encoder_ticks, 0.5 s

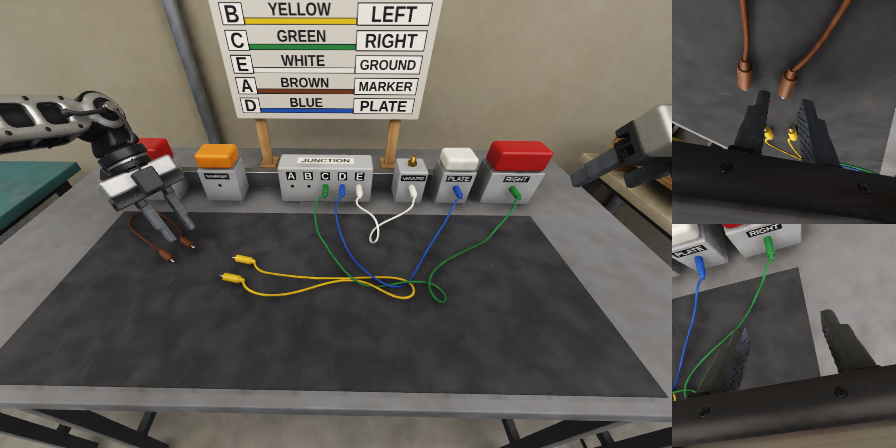R joints 124 83 -108 115 -97 77 34, 449 -384 172, 50 -1 -86, -2 -100 0, 66. L joints 102 45 -122 65 -44 86 -117, 481 288 39, -30 -41 -86, 81 -58 0, 27. Torso joints 350. Base. Head 0 43. Camera 123 0 386, 73 0 -68, 0 -100 0
3459,2997,819,3362,950,2928,2435,66,3211,2562,657,2783,1553,3024,720,27,350,0,0,2048,2049,2537

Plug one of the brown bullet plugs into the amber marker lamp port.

3459,2997,819,3362,950,2928,2435,65,3191,2558,658,2779,1551,3008,716,27,350,0,0,2048,2048,2536
